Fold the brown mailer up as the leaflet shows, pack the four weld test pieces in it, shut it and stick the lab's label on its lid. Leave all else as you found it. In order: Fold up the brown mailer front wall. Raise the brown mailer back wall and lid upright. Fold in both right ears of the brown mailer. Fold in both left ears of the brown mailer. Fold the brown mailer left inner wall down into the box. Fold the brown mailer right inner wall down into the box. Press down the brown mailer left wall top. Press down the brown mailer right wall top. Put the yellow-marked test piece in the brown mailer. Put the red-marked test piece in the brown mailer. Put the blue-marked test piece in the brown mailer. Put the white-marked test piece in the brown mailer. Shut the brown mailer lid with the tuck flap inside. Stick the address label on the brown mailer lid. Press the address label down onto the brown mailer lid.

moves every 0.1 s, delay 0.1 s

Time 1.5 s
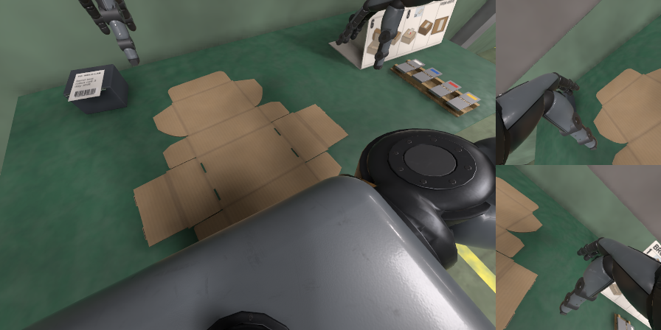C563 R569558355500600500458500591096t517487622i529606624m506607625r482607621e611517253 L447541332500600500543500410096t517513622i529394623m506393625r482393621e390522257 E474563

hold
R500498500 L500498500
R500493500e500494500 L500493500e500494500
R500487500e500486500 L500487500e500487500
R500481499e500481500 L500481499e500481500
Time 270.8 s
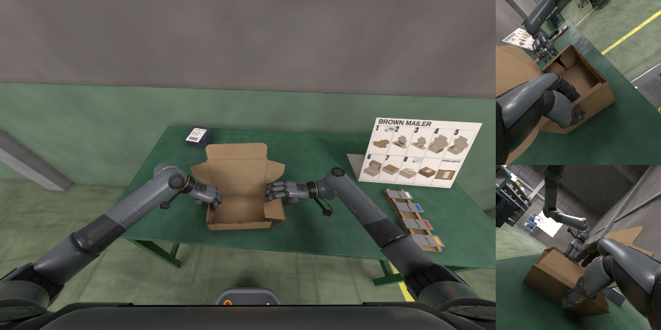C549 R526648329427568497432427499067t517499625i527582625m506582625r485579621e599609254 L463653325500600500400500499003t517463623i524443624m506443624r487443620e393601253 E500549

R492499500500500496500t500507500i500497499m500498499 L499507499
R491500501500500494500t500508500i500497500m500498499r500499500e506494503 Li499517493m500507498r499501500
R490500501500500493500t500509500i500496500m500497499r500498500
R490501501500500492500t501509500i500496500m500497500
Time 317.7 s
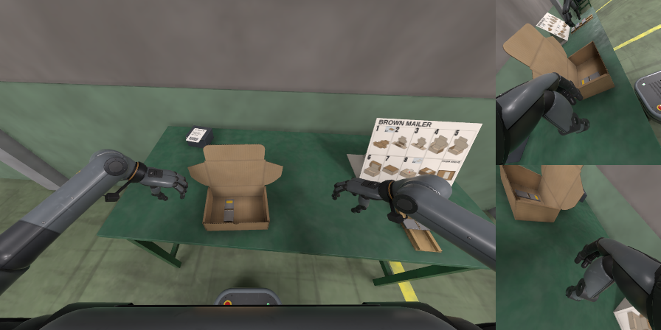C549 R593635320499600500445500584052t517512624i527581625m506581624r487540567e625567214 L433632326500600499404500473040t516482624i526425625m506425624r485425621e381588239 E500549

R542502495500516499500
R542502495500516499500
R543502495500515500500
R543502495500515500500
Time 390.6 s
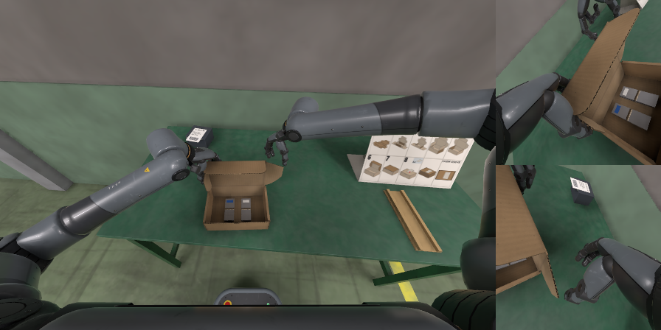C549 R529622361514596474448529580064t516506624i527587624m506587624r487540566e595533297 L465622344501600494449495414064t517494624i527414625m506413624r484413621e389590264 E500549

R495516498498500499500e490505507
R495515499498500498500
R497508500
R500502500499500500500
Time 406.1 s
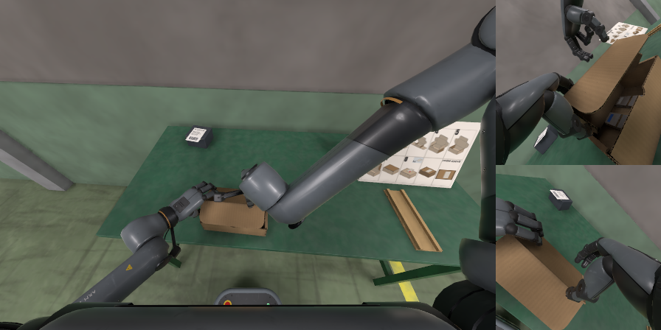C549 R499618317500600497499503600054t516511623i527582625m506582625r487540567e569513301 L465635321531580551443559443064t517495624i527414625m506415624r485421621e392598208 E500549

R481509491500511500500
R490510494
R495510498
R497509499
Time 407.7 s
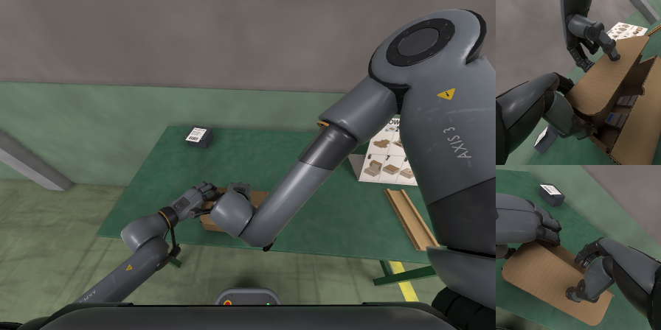C549 R491627313500600507512493599055t516511623i527582625m506582625r487540567e552522307 L466635321531580551443559443064t517495624i527415625m506415624r485421621e392598208 E500549

R500506498511500499500t501500501e488521506 Lt500499500
R500506499511500498500e493526507
R500506500510500498500e493527506 Lt500498500i500497500m500498500r499492500
R499506500510500499500t501501500
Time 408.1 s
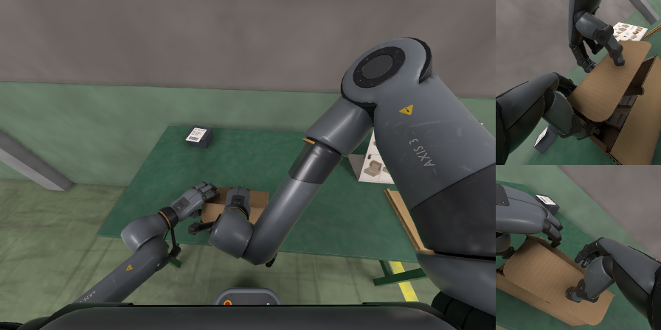C549 R491628313502597523511477597056t517510624i527582625m506582625r487540567e549532309 L466634321531580551443559443064t517495624i527416625m506415624r485421621e392598208 E500549

R500506500510500499500t501502500 Lt500497500
R500506501511500499500
R500506501511500499500 Lt501497500
R501507501509501499500t501503500e488519501 Lt501497500
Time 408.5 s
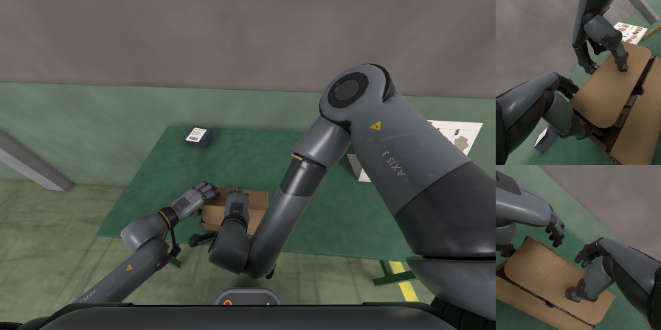C549 R491631313503593537511463592056t517510624i527582625m506582625r487540567e542538310 L466635321531580551443559443065t516495623i527413625m506413624r484413621e392598209 E500549

R500505502506501499500 Le501500499
Lt501497500
R501502502501500500500
hold
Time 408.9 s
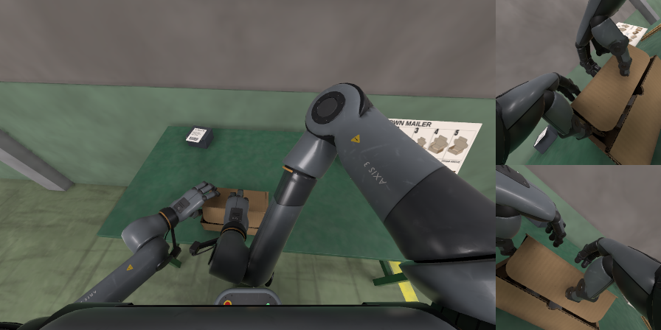C549 R491632313505590543511456589055t517510624i527582625m506582625r487540567e540542310 L466635321531580551443559443064t516494623i527413625m506413624r484413621e392598208 E500549

Rt501503500
R501503503501500500500
R501505504502500500500e502510501 Lt502497501
R501507503503500500500e503515502
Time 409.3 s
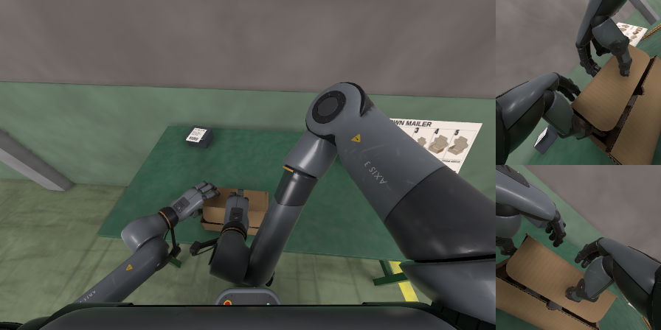C549 R491633313504590544511456589055t517511624i527582625m506582625r487540567e541543310 L466635321531580551443559443064t516493623i527413625m506413624r484413621e393598208 E500549

R501507502503500499500e502516501
R501508501502500499500
R501507501502500500500e501514500 Lt501498500
R500504501502500500500 Lt501499500e500500500
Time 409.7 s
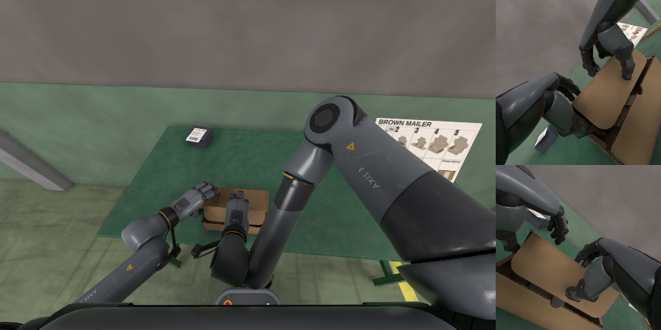C549 R491635313505588547510453588054t517511624i527582625m506582625r487540567e542549310 L466635321532580551443559443062t517492624i527413625m506413624r484413621e393598208 E500549

Lt501500500
R501502501
Lt501500499
hold
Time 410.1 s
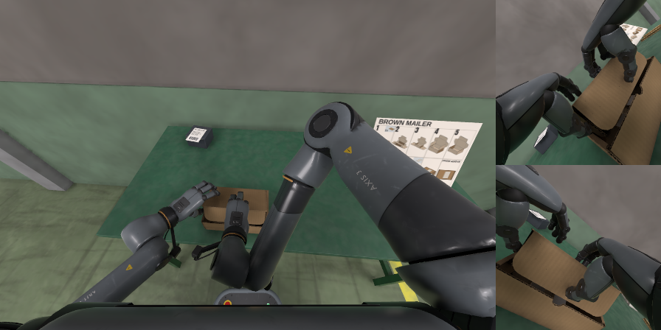C549 R491636313505588548510452587054t517511624i527582625m506583625r487540567e542550310 L466635321532580551443559443063t517493624i527413625m506413624r484413621e392598208 E500549

R501502502
R501503502e504506500
R500504502500499500500t501501500e507509501 Lt500499500e500500500
R500504503e507509501
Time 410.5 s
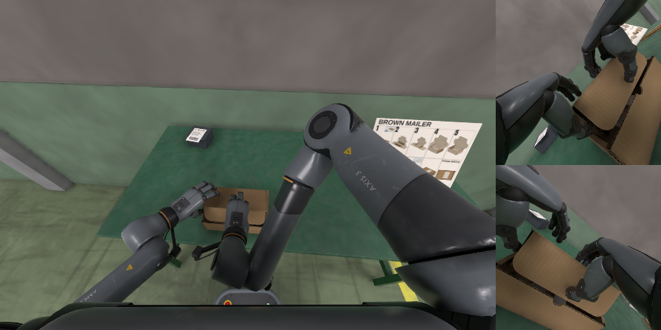C549 R491638313505588548510452587054t517511624i527582625m506583625r487540566e543554311 L466636321532580551443559443064t517494623i527413625m506413624r484413621e393599209 E500549

R501504503500499500500
R500504503r500500501 Lt501499501
R500505503499500500500
R501506502498500500500 Lt501498501
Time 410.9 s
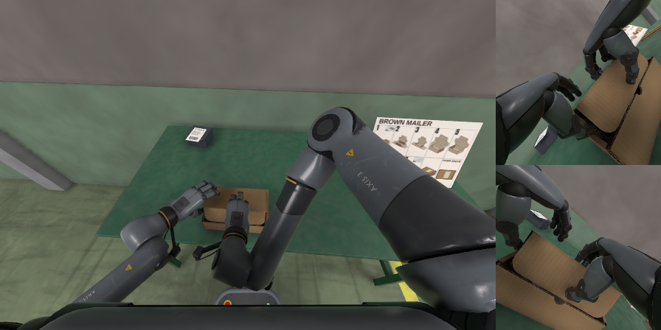C549 R491637314504588548509452587056t517510624i527582625m506583625r487540566e544553311 L466634321531580551443559443065t517494623i527413625m506413624r484413621e392598209 E500549

Rt500503500
Rr500500502
R501503503
Rt500504499
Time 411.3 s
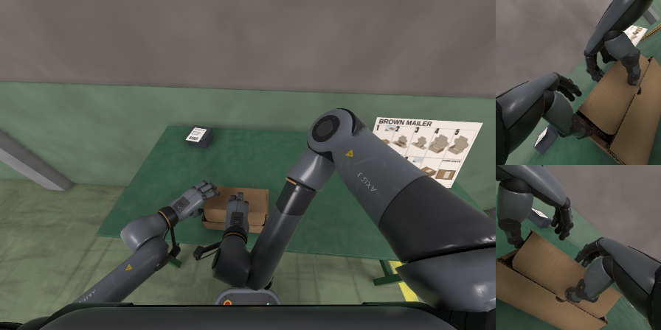C549 R491638314504588547509453588057t517510624i527583625m506583625r487540566e545554311 L466634321532580551443559443065t517494624i527413625m506413624r484413621e392598209 E500549

Rm500499499 Lt501497500
R500502502498500500500t501505500 L500500501
R500501500494500501500 L495499502
R500499499490499502500 L489497503
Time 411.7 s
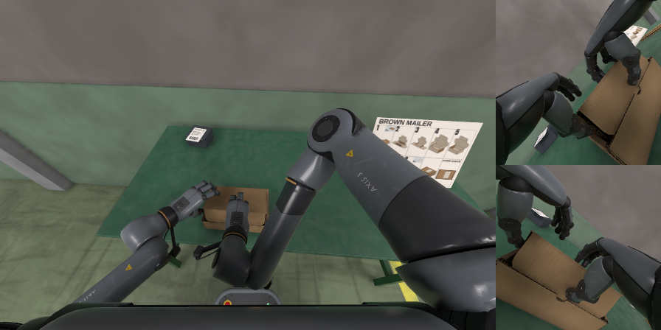C549 R491638314504589545509454589056t517511623i527583625m506583624r487540567e546553311 L465634322532580551443559443064t517493624i527413625m506413624r484413621e392597209 E500549

R500498498487499501500 L486496503
R500498497486499501500t500502500m500498500r500500499 L485495503t500501500
R500499496488499501500t499498500i500498500 L484494507501497499500
R500500497491500501500t499497500 L483494512501495497500t499502500
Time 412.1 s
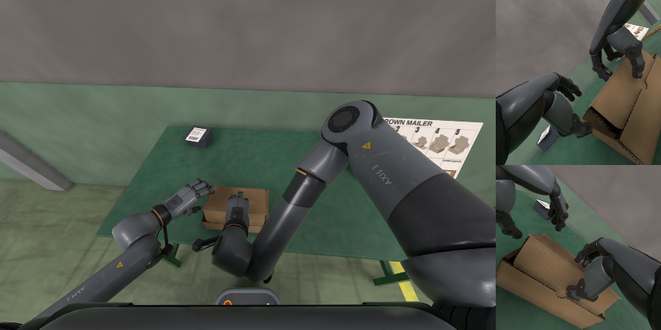C549 R491637312502596529509471595053t518514623i527584625m506585624r487540567e554549311 L459632323531580551443559443062t517492624i527413625m506413624r484413621e388592209 E500549

R500501497492500501500m500496500e508495500 L482493515501494496500
R500501498492500501500i500498500 L482492517501493497500e505506500
R500502498492500501500m500495500e508496500 L483493517501493497500
R500502498492500500500 L483494517502493497500e507514501
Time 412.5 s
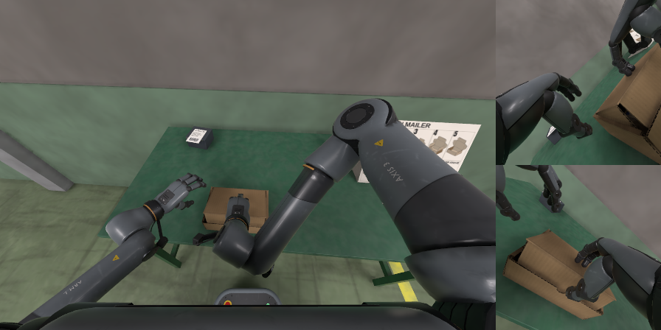C549 R490639311501599517509483598055t517512623i527582625m506584624r487540567e558548311 L451631330531578555452563439064t517493624i527413625m506413624r484413621e389594210 E500549

R500501498493500500500i500501500e507496500 L482496523503493497500
R501503497494500501500i500501500m500500501 L480502529503492496500
R500502499495500501500 L480501532504492496500
R500504499496500500500 L481503530504492496500
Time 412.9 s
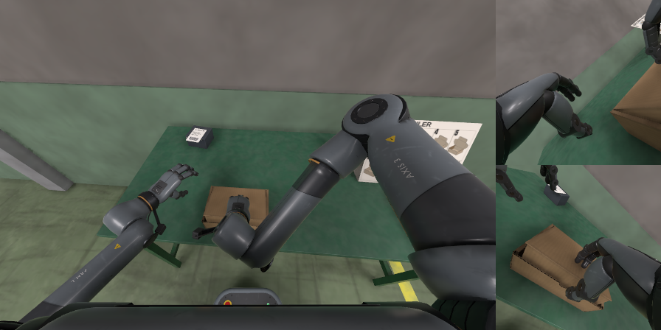C549 R490639309500600507509493599054t517511623i527582625m506581625r487540567e561548311 L443629341529574561462568437064t517493624i527413625m506413624r484413621e393602214 E500549

R500504499496500500500m500501500 L481502530504492496500
R500504498495500501500 L480502530504492497500
R500503499495500501500 L482503532505493497500
R501503499496500500500 L485505533505495498500
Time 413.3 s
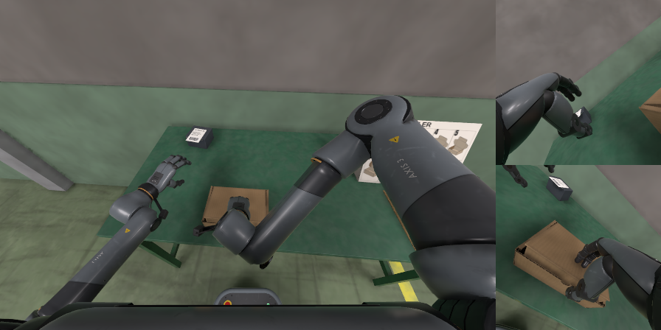C549 R490641309499600501509499600055t517511623i527582625m506583625r487540567e563548311 L435630355525568569474573437064t517493624i527413625m506413624r484413621e399609222 E500549

R501503499497500500500 L486506533504495498500
R500504499497500500500 L486505533504494498500
R500504499496500500500 L485503533504494498500
R500503499497500501500 L485503531504495498500
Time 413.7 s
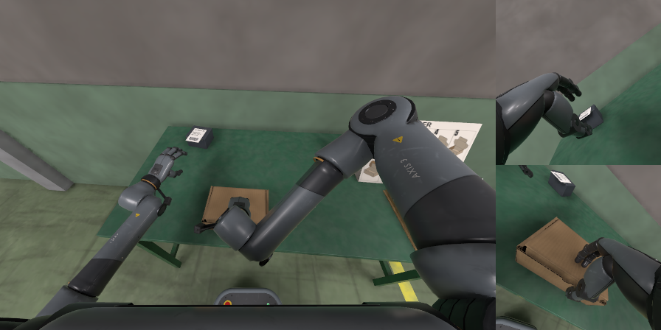C549 R490642308500600496509504600055t517511623i527582625m506583625r487540567e564548311 L428632369522563575481578440064t517493624i527413625m506413624r484413621e404614234 E500549

R501502500498500501500 L491502520
Rm500498500 L497501507
L499500500500499500500
R500500499
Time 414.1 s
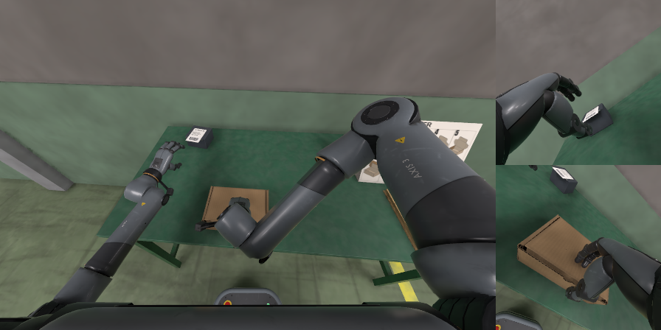C549 R491642308499600494508506599054t517511623i527582625m506583625r487540567e564549311 L425633377521560577484580442064t517493624i527413625m506413624r484413621e405615238 E500549

hold
hold
R500501500 L500500500
R500502500
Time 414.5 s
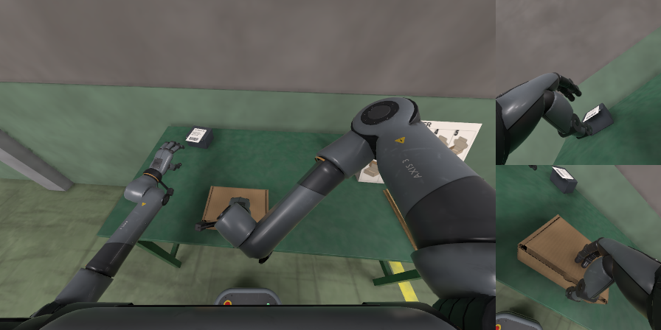C549 R491642308499600494509506599054t517511623i527582625m506581624r487540567e564549311 L425633377520560577485580442064t517493624i527413625m506413624r484413621e405615238 E500549

R500504499m500501500
R500504500
R499504500
R499504500
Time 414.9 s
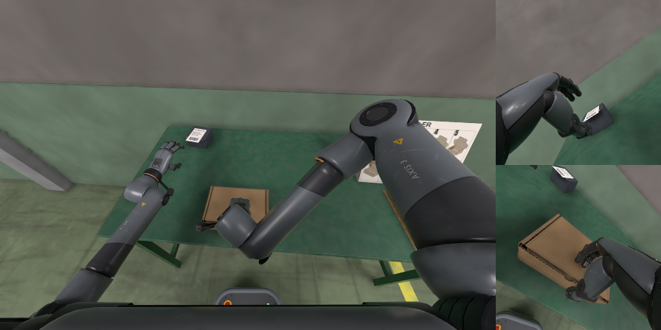C549 R490644308499600494509506599054t517511623i527582625m506582624r487540567e564550311 L425633377520560577485580442064t517493624i527413625m506413624r484413621e405615238 E500549

R500504500
R500503500
R500502500
hold
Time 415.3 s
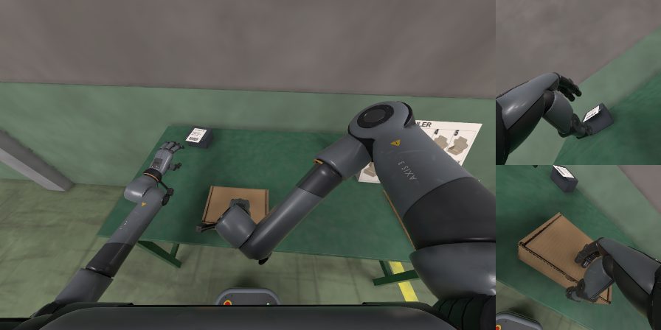C549 R490645308499600494509506599054t517511623i527582625m506582624r487540567e564551311 L425633377520560577485580442064t517493624i527413625m506413624r484413621e405615238 E500549

R500501500
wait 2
Lt500502500i500498500m500499500r500501500
Lt500508500i501493501m500494501r501513497
Lt500514499i501485500m500487501r503535482
Lt500517498i501485499m500483500r503545458
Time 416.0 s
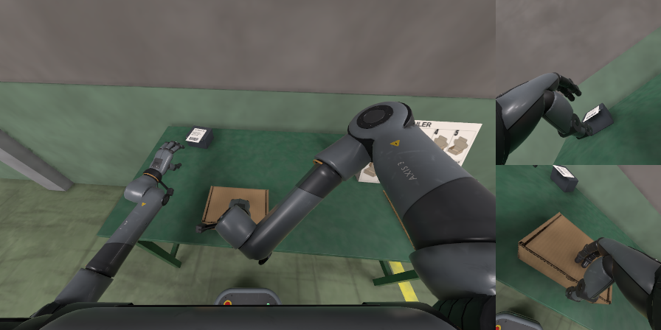C549 R490645308499600494509506599054t517511623i527582625m506582624r487540567e564551311 L425633377520560577485580442072t516497624i528408625m506410625r484420620e405615238 E500549

Li501492499m500486499r502532452
Li501495498r500513464
Lt501502499
Lr500500495
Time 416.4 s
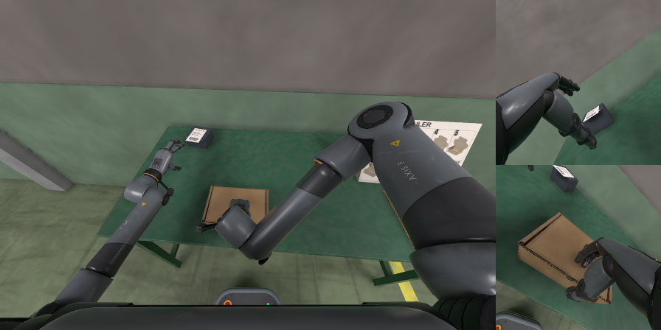C549 R490645308499600494509506599054t517511623i527582625m506582624r487540567e564551311 L425633377520560577485580442096t516512622i529396624m506394625r487460570e405615238 E500549

Rt500502500i500499500m500499500 Lt500493501i500503501m500502500
R500497500t500505500i500495500m500495500e499495500 L500500503501500500500t500488502i499512502m500508500
R501492500 L500500507t500483501i498517501m500512500
R501488500t500505500i500495500m500495500 L500499509t500485501m500512500
